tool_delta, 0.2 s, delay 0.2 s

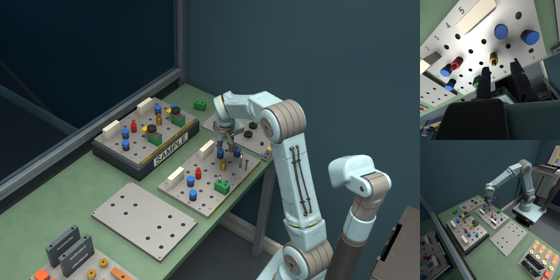R 78 1089 1222, -5 99 9, 85 -1 53, 33. Base. Camera 2070, 2 66 75, 100 -4 0

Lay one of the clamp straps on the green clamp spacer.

R596558546493512538500
